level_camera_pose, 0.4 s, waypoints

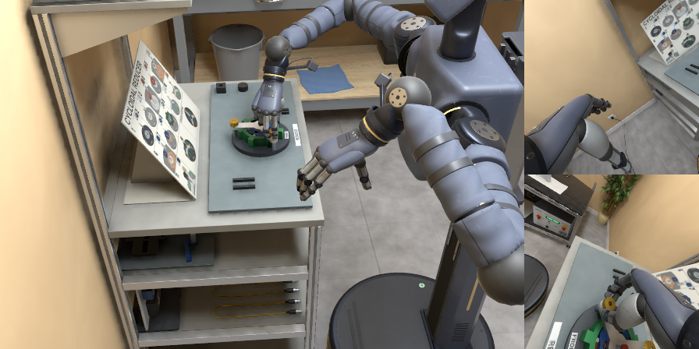R 12 959 1322, 1 100 -2, -30 -2 -96, 18, tips 14 29 124, 24 61 126, 6 63 125, -10 43 56, -22 42 51. L 120 717 814, 0 100 0, 100 0 3, 96, tips 15 12 123, 21 -106 124, 4 -106 125, -13 -107 122, -28 -104 102. Base. Camera 1053, -1 65 76, 100 2 0
R503740580501600498470498404018t500500500i500500500m500500500r500500500l500500500 L530679453500600500600500503096t500500500i500500500m500500500r500500500l500500500 B500500500

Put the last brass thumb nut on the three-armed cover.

R503741581501600498470498404003t502512497i499493498m500495498r500499500
